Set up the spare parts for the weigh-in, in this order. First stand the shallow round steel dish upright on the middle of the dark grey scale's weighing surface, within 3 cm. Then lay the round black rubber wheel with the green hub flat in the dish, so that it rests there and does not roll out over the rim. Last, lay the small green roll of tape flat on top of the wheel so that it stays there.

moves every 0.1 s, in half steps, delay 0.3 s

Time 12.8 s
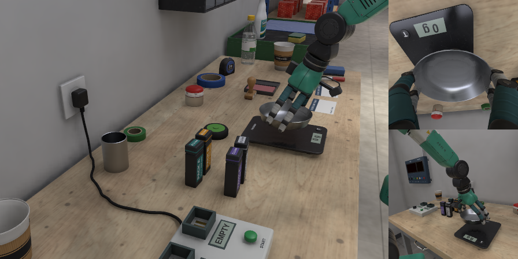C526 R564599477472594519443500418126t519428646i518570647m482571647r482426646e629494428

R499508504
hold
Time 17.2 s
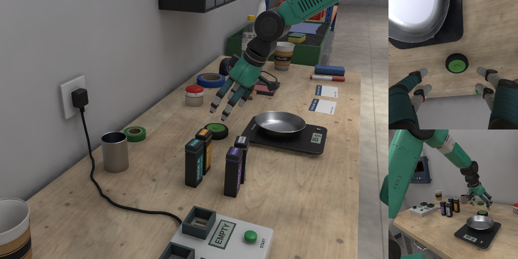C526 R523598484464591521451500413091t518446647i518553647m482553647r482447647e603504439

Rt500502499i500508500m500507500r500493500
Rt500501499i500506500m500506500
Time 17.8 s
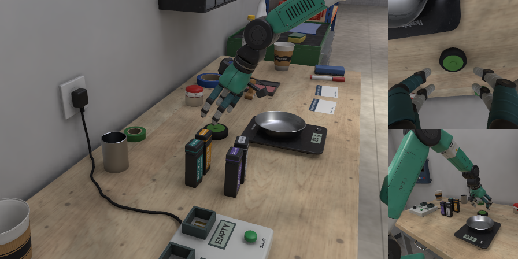C526 R519601484462590520452500412085t518449647i518550647m482550647r482450647e600506440

R495522504
R487544506
R484556508
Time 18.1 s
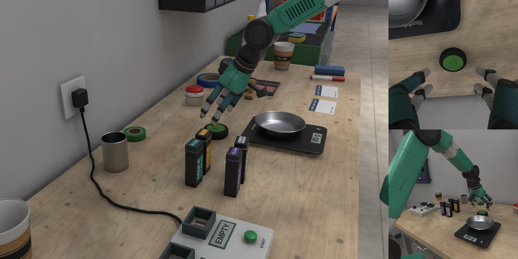C526 R519601484462590520452500412087t518448646i518551647m482551647r482449647e600506440

R485548507
R489538506
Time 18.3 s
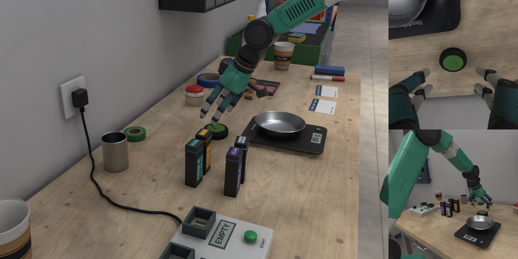C526 R518603484462590520452500412087t518448646i518551647m482552647r482449647e598508441

R493526504
R494514502
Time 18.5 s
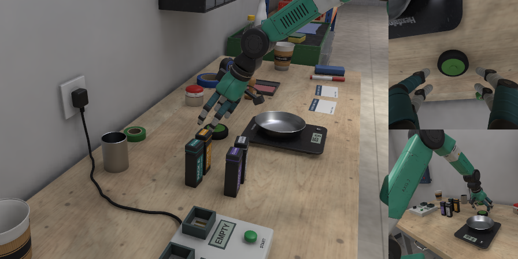C526 R517609485462590520452500412087t518448646i518551647m482552647r482449647e595510443

R500504500
hold
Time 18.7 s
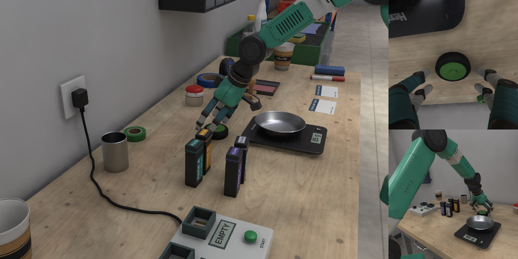C526 R516612486462590520452500412087t518448646i518551647m482552647r482449647e593512444

hold
hold
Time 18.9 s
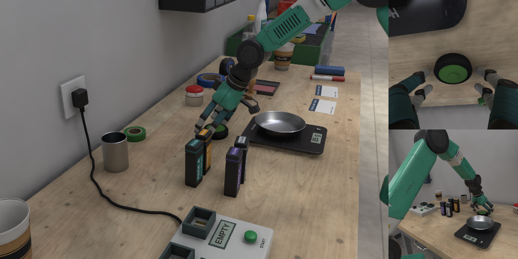C526 R515613486462590520452500412087t518448646i518551647m482552647r482449647e593512444

Rt500515500i500488500m500489500r500511500
hold
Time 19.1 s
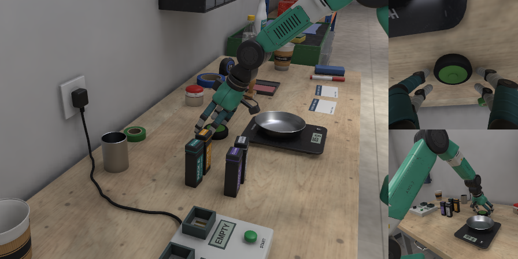C526 R515613486462590520452500412087t518448646i518551647m482552647r482449647e593512444

Ri500488500m500489500r500511500
Rt500495500i500499500m500500499r500501500
Rt500499500i500493500m500496500r500505500
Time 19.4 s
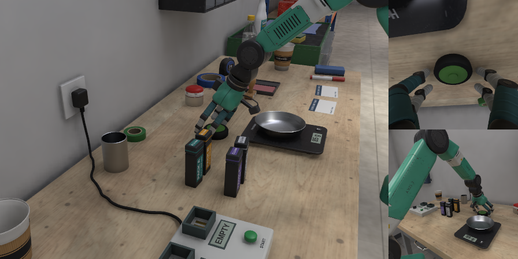C526 R515613486462590520452500412076t518455647i518547647m482547647r482453647e593512444

Rt500505500i500486499m500490499r500511499
Rt500509499i500484498m500486499r500514498
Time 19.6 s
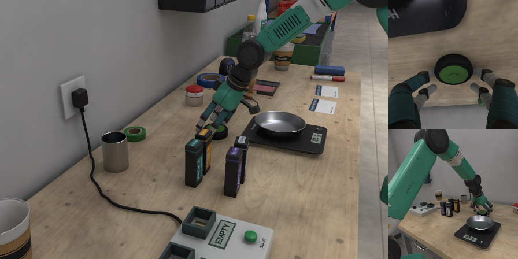C526 R515613486462590520452500412068t518459647i518544647m482541647r482459647e593512444

Rt500514498i500481497m500483497r500516497
Rt500517497i500479496m500487497r500513497
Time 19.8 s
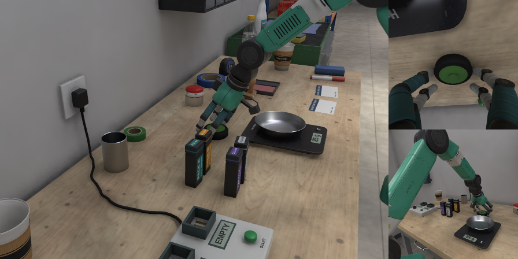C526 R515613486462590520452500412069t518456647i518542647m482541647r482460647e593512444

Rm500491498
R504486499t500514498i500482497m500499500r500501500
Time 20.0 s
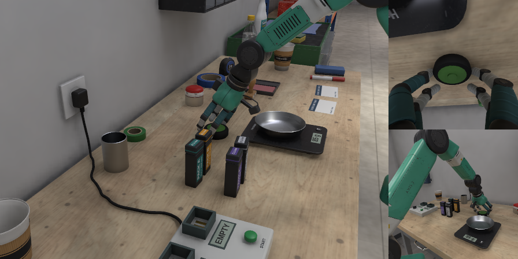C526 R515613486462590520452500412067t518457647i518540647m482532646r482470646e593512444

R509464495t500510499i500485498m500505502r500495502
R520442491t500508500i500488499m500509502r500491502
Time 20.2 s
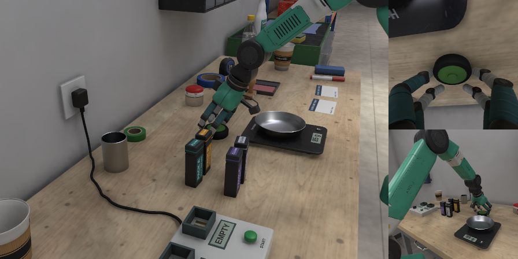C526 R515614486462590520452500412066t518458646i518540647m482523644r482478644e593512444

R532430489502502499500t500507500i500490499m500509502r500491502
R531444492t500506500i500492499m500508501r500492501
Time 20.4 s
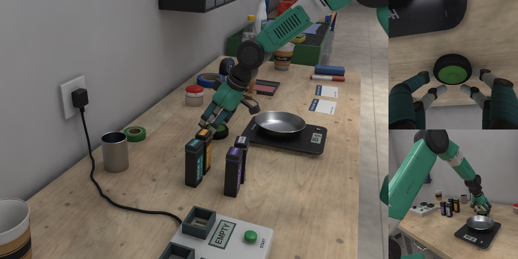C526 R516612486462590520452500412066t518459646i518540647m482522644r482479644e594511443

R518470496t500507499i500490499m500503500r500496500
Rt500511499i500485498m500497499r500503499
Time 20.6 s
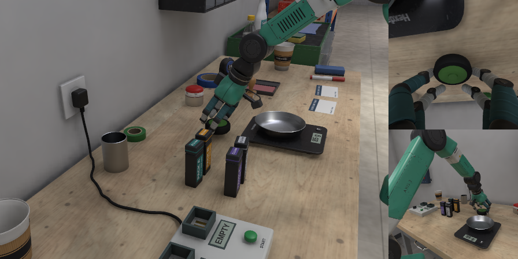C526 R518606485462590520452500412067t518458647i518541647m482527645r482473645e599507441

Rt500515498i500480497m500490498r500510498
Rt500516498i500478496m500488498r500512498
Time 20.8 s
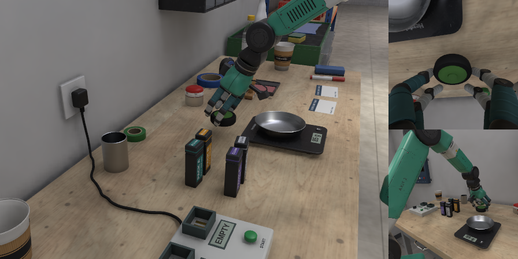C526 R521600484462590521451501413067t518458647i518541647m482532646r482469646e602505439

R506496500t500514498i500479497m500493499r500507499
R531480498500502500500t500511499i500483498m500501501r500499501
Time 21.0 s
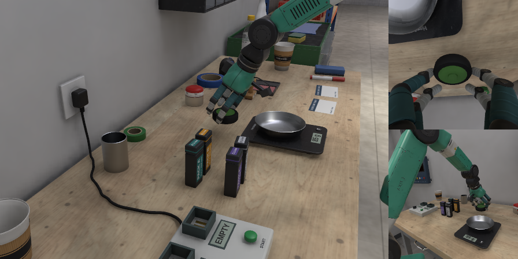C526 R521600484463590521451501413067t518458647i518541647m482530645r482470645e602505439

R563464498500506500500t500509499i500486498m500507501r500493501
R594460498498510501500t500507500i500489499m500509502r500491502
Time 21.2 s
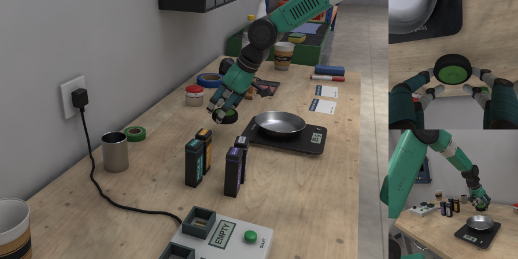C526 R521600484463590521451501413066t518459647i518541647m482523644r482478644e602505439

R609472499498514501500t500506499i500491499m500508501r500492501
R614486501499514498500t500505500i500492500m500507501r500493501
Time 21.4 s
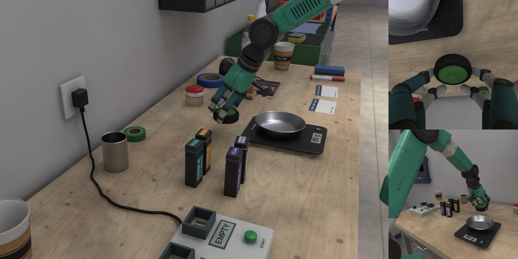C526 R525598484463590522451501413066t518459647i518541647m482523645r482477645e607502437

R609494503499514498500t500508499i500489499m500501500r500499500
R592502503499514498500t500511499i500484498m500495499r500505499
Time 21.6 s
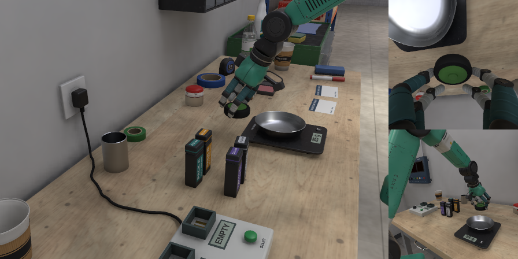C526 R535594484463590523447500415067t518458647i518541647m482529646r482472646e615498435

R573510503500512500500t500515498i500478497m500489498r500511498
R545516502502508499500i500478496m500489498r500511498
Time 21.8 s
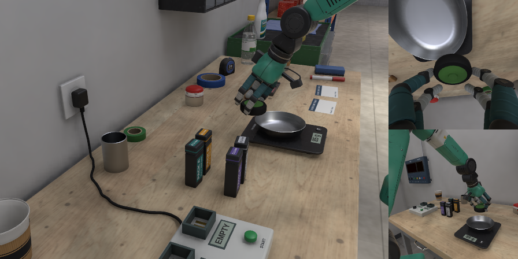C526 R546593484464590524443500418067t518458647i518541647m482532646r482468646e622495432

R524518502t500513498i500480497m500495499r500505499
R509514501499502498500t500510499i500484498m500503501r500497501
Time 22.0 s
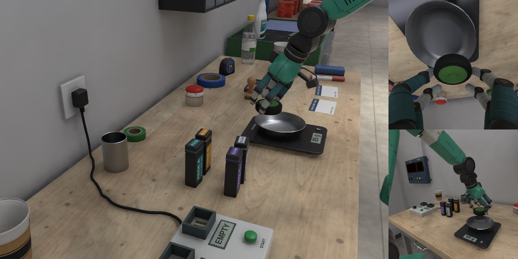C526 R555593484465590526439500420067t518459647i518541647m482530646r482471645e627494430

R503508501t500508499i500488498m500508501r500493501
Rt500507500i500490499m500509502r500491502
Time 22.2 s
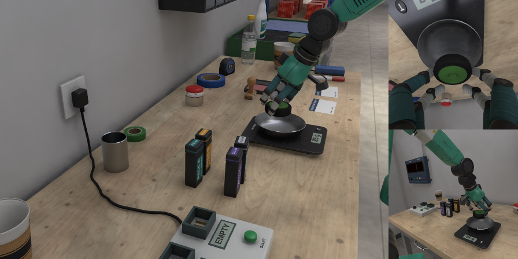C526 R559595484466590527438500422066t518459647i518540647m482523644r482478644e628494430

Rt500506499i500491499m500508501r500492501
Rt500506500
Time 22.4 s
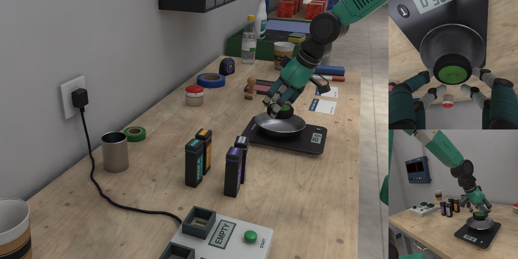C526 R560597485466590527437500422066t518458647i518541647m482524645r482476645e627494430

Rt500509499i500487499m500499500r500501500
Rt500513499i500482498m500492499r500508499
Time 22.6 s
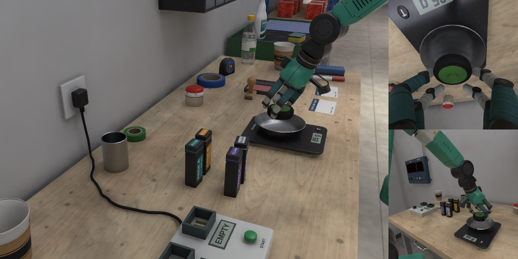C526 R559597485467590527437500422067t518458647i518541647m482530646r482471646e627494430

R500510500t500516498i500478496m500487497r500512497
R501530497t500515498m500490498r500510498
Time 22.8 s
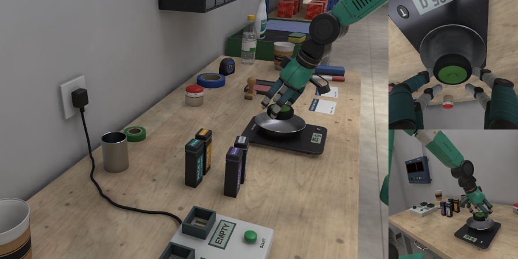C526 R559597485467590527437500422067t518458647i518541647m482533646r482468646e627494430

R501544497t500512498i500482497m500498499r500502499
R501546497t500509499i500486498m500506501r500495501
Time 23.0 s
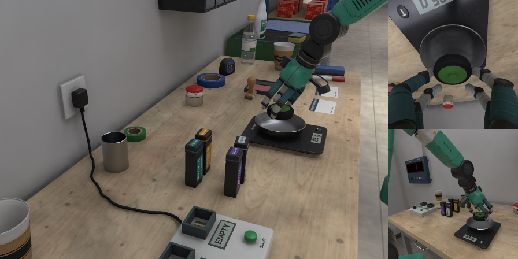C526 R559597485467590527437500422066t518458647i518541647m482528646r482472646e627494430

R500538500t500508499i500488499m500509502r500491502
R502528499t500506500i500490500m500509502r500491502
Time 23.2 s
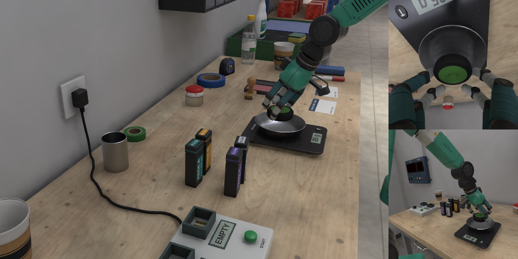C526 R560600484467590527437500422066t518459647i518540647m482522644r482479644e625495432

R500518500i500492499m500507501r500492501
Ri500490499m500503500r500497500
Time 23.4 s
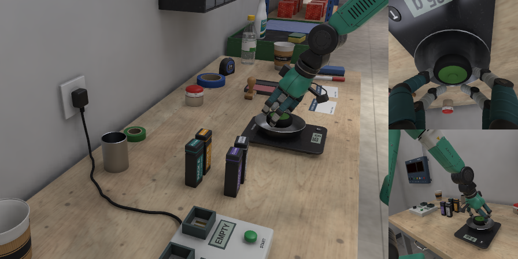C526 R560605484467590527437500422066t518458647i518541647m482525645r482476644e623496434

Rt500510499i500485498m500497499r500503499
Rt500514498i500480497m500490498r500510498
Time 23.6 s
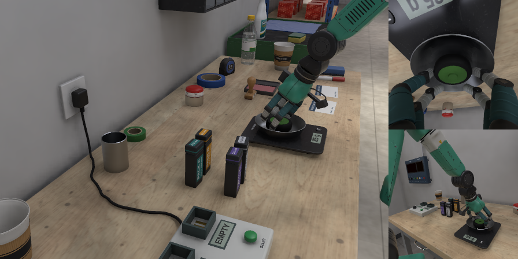C526 R560607484467590527437500422067t518458647i518541647m482530646r482470646e621496435

Rt500516498i500478496m500488498r500512498
Rt500491500i500506500
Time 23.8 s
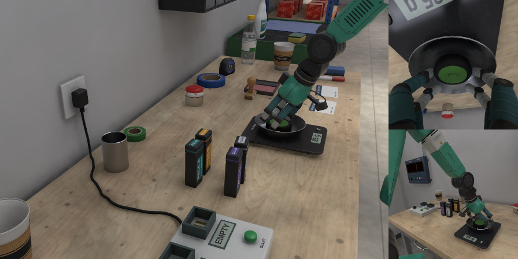C526 R560608484467590527437500422067t518458647i518541647m482532646r482468646e621496435

Rt500488499i500507500
hold
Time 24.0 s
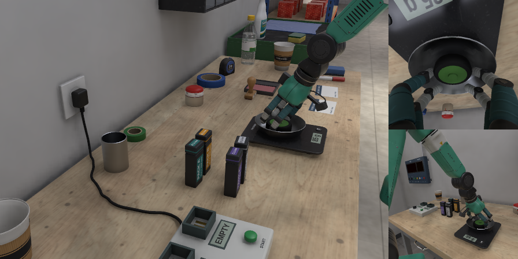C526 R560608484467590527437500422066t518459647i518541647m482527645r482474645e621496435

Rt500493500i500507500
Rt500501501i500506500
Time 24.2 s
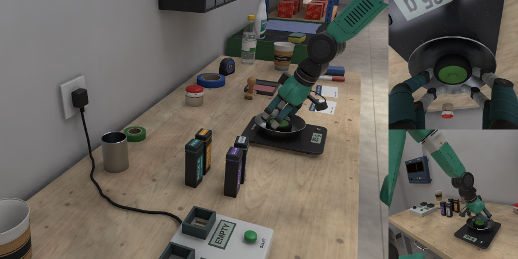C526 R560608484467590527437500422070t518456647i518541647m482521644r482479644e621496435

Rt500505501i500507499
Rt500508501
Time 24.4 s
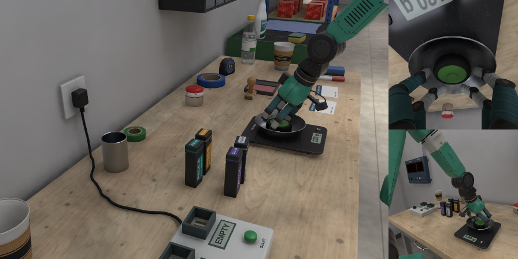C526 R560608484467590527437500422081t518448646i518545647m482520644r482480644e621496435

Rt500509500
Rt500507500i500501500
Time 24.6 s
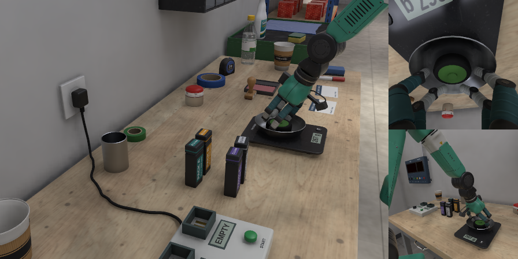C526 R560608484467590527437500422082t518449647i518547647m482520644r482480644e621496435

Rt500500499i500496501
Rt500495500i500493501
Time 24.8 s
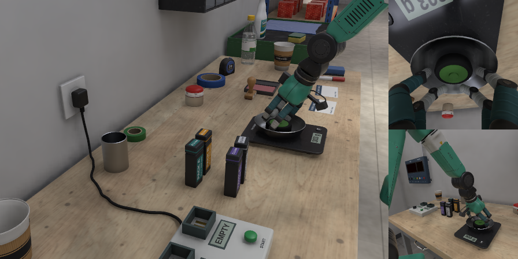C526 R560608484467590527437500422081t518454647i518551646m482520644r482480644e621496435

hold
Rt500496500i500498500
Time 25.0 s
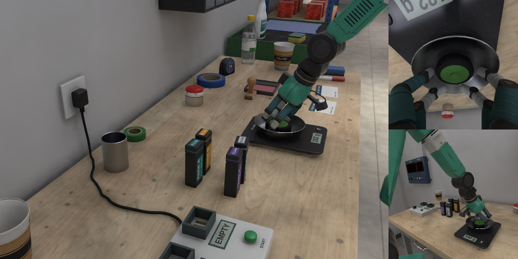C526 R560608484467590527437500422077t518458647i518551646m482520644r482480644e621496435

Rt500497500i500501500
R500494500t500496499
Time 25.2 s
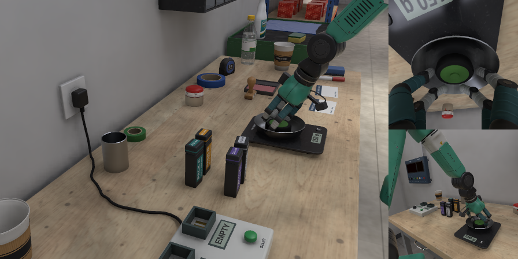C526 R560608484467590527437500422076t518455647i518547647m482520644r482480644e621496435

R498468501t500495499
R492438501t500498500
